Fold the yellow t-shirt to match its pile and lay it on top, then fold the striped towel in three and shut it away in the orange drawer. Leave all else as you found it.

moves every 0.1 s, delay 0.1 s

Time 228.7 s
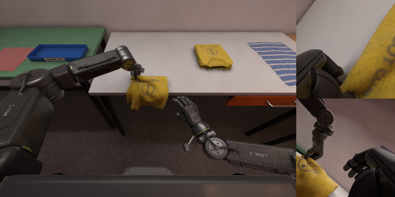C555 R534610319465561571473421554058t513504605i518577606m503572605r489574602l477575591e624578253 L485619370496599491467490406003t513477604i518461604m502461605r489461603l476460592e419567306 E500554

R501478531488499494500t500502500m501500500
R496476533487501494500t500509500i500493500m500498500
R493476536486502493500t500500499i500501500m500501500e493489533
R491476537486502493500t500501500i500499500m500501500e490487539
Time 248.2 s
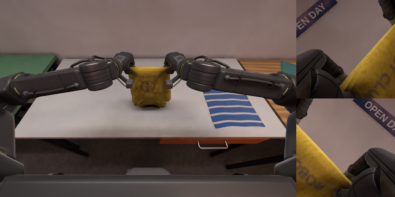C555 R519581345484588545473452583003t513525605i519541605m502541606r489539602l476540592e607561290 L484581345516588545471548417003t513476604i518460605m502461606r489461603l476460592e395562290 E500554

hold
hold
hold
hold
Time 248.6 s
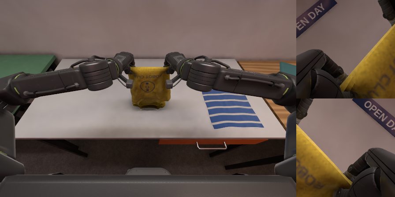C555 R520581346485588545472452583003t513525605i519541605m502541606r489539602l476540592e608561291 L484581346516588545471548417003t513476604i518460605m502461606r489461603l476460592e396562291 E500554

hold
hold
hold
hold
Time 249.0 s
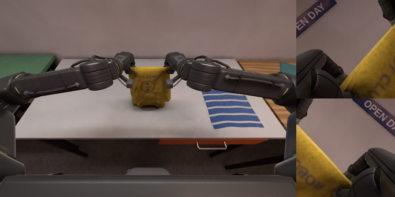C555 R520581346485588545473452583003t513525605i519541605m502541606r489539602l476540592e607561290 L484581346516588545471548417003t513476604i518460605m502461606r489461603l476460592e396562291 E500554

hold
hold
hold
hold
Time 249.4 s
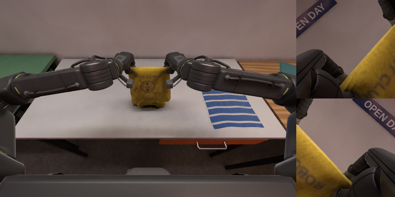C555 R520581346485588545473452583003t513525605i519541605m502541606r489539602l476540592e607561291 L484581346516588545471548417003t513476604i518460605m502461606r489461603l476460592e396562291 E500554

hold
hold
hold
hold
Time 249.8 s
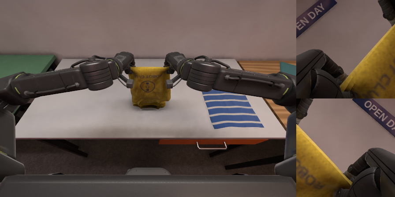C555 R520581346485588545473452583003t513525605i519541605m502541606r489539602l476540592e607561291 L484581346516588545471548417003t513476604i518460605m502461606r489461603l476460592e396562291 E500554

R499501496499500500500 L500501496499500500500
R498503492498500499500 L499502492499500501500
R498504490 L499503490498500501500
R498505489498500499500 L499504490498500501500
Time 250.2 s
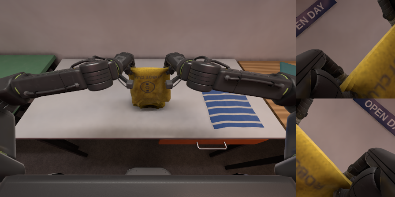C555 R519582344485589544472454584003t513525605i519541605m502541606r489539602l476540592e607561291 L484582344515588544471547417003t513476604i518460605m502461606r489461603l476460592e396563291 E500554

R497505489498500499500 L499504490497500501500
R497505489498500499500 L499504490
R498503492498500499500
hold
